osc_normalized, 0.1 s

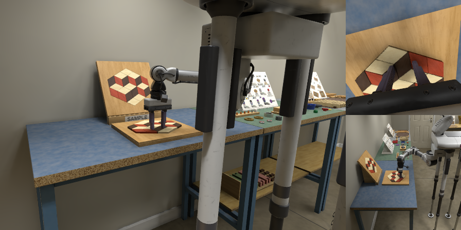R 593 22 42, 0 0 -100, 0 100 0, 43. Base. Camera -232 492 300, 81 -54 -21, -55 -84 2

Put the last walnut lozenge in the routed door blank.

[0.000, 0.000, 0.096, 0.000, 0.000, 0.000, -0.51, 0.000, 0.000, 0.000]
